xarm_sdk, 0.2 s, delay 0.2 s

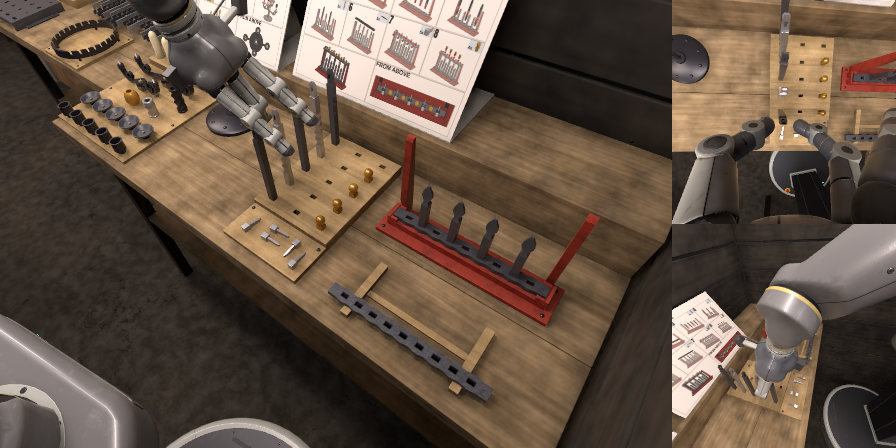R 599 123 242, 29 -11 -95, -21 -98 5, 25, tips 0 -25 175, 30 125 157, 0 23 178, -30 125 156. Base. Camera 170 -303 668, 52 33 -79, 47 -88 -6
arm.set_servo_cartesian([599.2, 122.5, 242.4, 176.9, -18.0, -11.4])
arm.set_gripper_position(137)
arm.move_thumb(0.0, -24.9, 175.4)
arm.move_index(30.3, 124.6, 157.1)
arm.move_middle(0.0, 22.9, 178.0)
arm.move_ring(-30.3, 124.9, 156.5)
base.move(0.0, 0.0, 0.0)

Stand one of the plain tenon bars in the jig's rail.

arm.set_servo_cartesian([598.0, 121.6, 237.9, 176.8, -18.0, -10.9])
arm.set_gripper_position(138)
arm.move_thumb(0.0, -25.0, 175.3)
arm.move_index(30.3, 124.8, 157.4)
arm.move_middle(0.0, 23.0, 178.0)
arm.move_ring(-30.3, 125.0, 156.4)
base.move(0.1, 0.0, 0.0)
